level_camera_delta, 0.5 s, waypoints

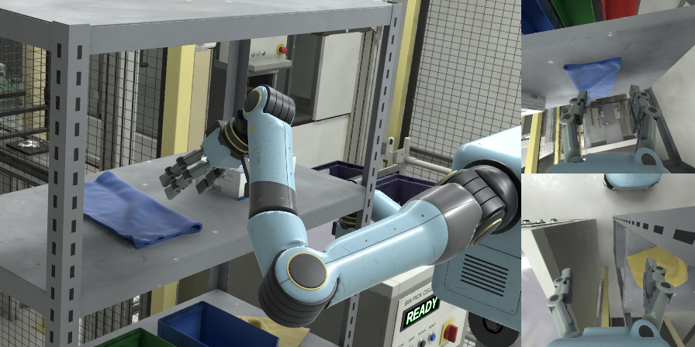R 302 905 2000, 0 100 0, -64 0 -77, 104. L -84 510 1441, -57 75 34, -69 -21 -70, 67. Camera 2004, 3 31 95, 100 -10 0

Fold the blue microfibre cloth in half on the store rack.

L550491485492505489502
